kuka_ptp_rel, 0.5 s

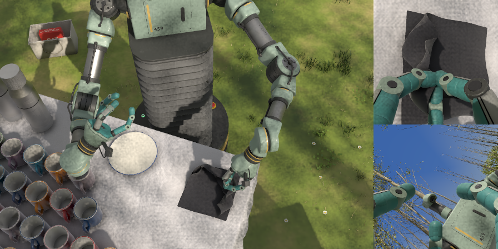R joints 47 22 -11 66 -65 123 -80, 493 -190 392, -38 72 57, -56 31 -77, 56, tips 0 -36 147, 31 18 146, -31 18 146. L joints 68 27 -70 62 -110 75 -74, 657 112 66, 19 -51 -84, 12 -83 54, 0, tips 0 5 147, 5 -2 143, -10 -6 146. Torso joints 297. Camera 1193 -54 1278, -56 4 -83, 15 99 -5

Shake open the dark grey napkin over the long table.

R: PTP_REL {A1 13.10, A2 2.37, A3 -24.44, A4 5.33, A5 -11.02, A6 -7.76, A7 31.24}
L: PTP_REL {A1 -0.01, A2 -0.05, A3 -0.01, A4 -0.07, A5 0.00, A6 -0.01, A7 -0.03}
L: GRIP(31.8)
